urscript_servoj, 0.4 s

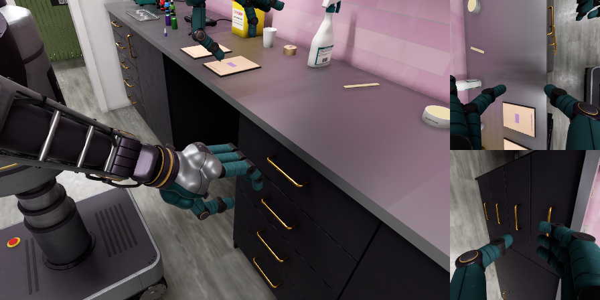R joints 96 64 34 129 -33 -36 -63, 490 -497 102, 77 -1 -64, 64 -1 77, 62, tips 0 -47 231, 37 44 234, 0 44 235, -37 44 234. L joints -41 45 -17 113 -20 5 42, 685 -177 374, 39 -28 -87, -91 2 -42, 99, tips 0 65 232, 37 -164 207, 0 -62 235, -37 -164 207. Torso joints 213. Camera 179 -921 639, 43 66 -61, 85 -53 1
servoj([1.6746, 1.1151, 0.5898, 2.2441, -0.5782, -0.6236, -1.0926]) # right
rq_move(176) # right
set_thumb([0.000, -0.047, 0.231]) # right
set_index([0.037, 0.044, 0.234]) # right
set_middle([0.000, 0.044, 0.235]) # right
set_ring([-0.037, 0.044, 0.234]) # right
servoj([-0.7079, 0.7803, -0.2901, 1.9675, -0.3557, 0.0800, 0.7295]) # left
rq_move(130) # left
set_thumb([0.000, 0.065, 0.232]) # left
set_index([0.037, -0.164, 0.207]) # left
set_middle([0.000, -0.062, 0.235]) # left
set_ring([-0.037, -0.164, 0.207]) # left
set_torso([0.213])

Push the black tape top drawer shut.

halt
